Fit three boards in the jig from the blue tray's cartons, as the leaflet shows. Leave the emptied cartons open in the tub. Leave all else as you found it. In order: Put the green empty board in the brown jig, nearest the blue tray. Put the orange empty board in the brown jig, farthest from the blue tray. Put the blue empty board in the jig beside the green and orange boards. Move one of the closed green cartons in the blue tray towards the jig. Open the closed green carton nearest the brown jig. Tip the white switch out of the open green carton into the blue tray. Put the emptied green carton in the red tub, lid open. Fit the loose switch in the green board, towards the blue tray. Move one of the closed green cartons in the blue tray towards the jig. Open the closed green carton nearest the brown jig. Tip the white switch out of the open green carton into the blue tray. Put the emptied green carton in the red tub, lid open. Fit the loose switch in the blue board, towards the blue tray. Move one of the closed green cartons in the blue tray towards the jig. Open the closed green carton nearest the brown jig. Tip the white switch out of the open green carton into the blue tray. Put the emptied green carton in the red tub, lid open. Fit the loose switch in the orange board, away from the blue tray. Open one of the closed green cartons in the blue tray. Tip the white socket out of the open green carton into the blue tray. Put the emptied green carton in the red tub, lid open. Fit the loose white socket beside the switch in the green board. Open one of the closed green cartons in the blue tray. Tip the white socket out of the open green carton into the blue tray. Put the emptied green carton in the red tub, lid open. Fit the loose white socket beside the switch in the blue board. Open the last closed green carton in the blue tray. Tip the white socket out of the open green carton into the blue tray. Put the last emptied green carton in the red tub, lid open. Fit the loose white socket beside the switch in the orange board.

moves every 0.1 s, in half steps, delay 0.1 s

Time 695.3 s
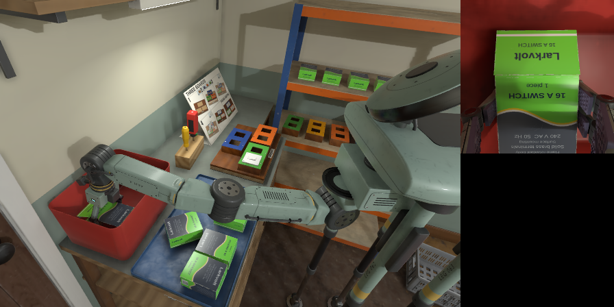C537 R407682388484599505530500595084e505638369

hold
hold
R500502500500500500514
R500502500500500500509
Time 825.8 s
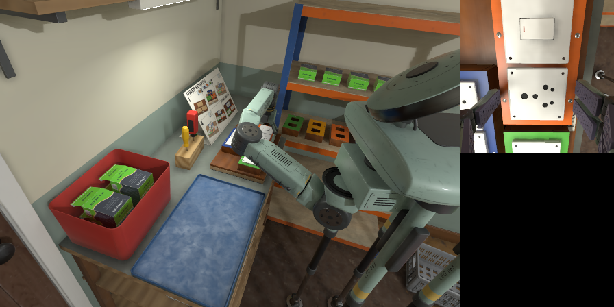C537 R552681522500600501594501467095e522632437

R502436496
R506428490
R511430480
R516434463
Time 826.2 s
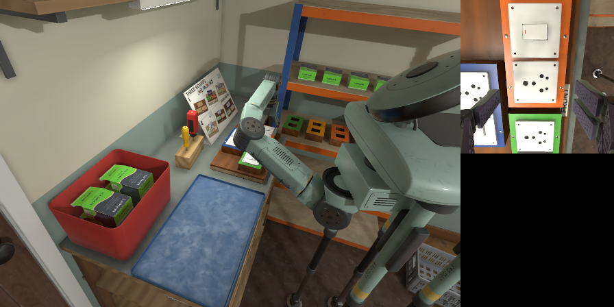C537 R553668520500600501594501467095e524625436

R522440453
R526444444
R524454449
R514474469
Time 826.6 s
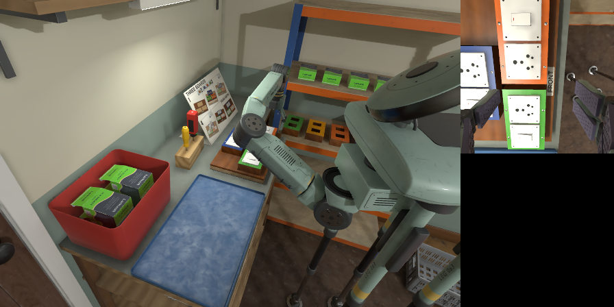C537 R558656510499600501594501467096e522619430

R504492491
hold
hold
R500500500
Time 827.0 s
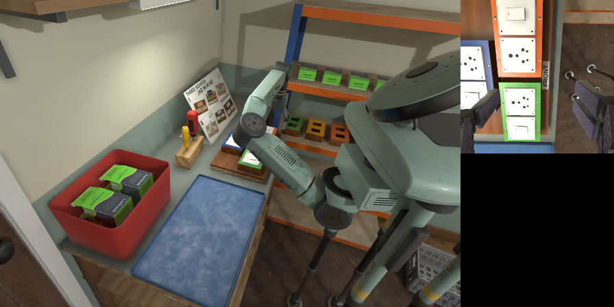C537 R558655509500600501594501467095e522618429

hold
R500500500
hold
hold
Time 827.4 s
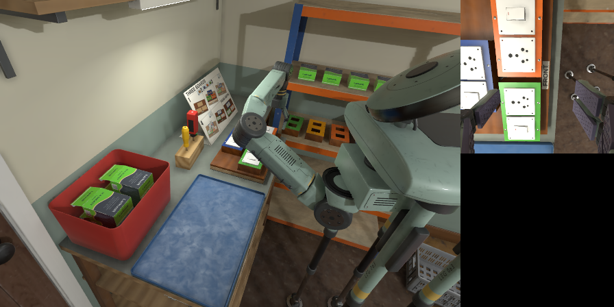C537 R558655509500600501594501467096e522618429

hold
hold
hold
hold
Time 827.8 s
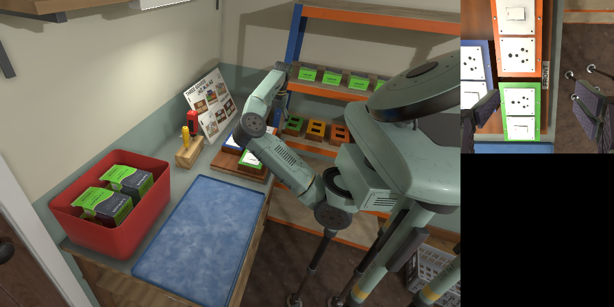C537 R558655509500600501594501467096e522618429

done
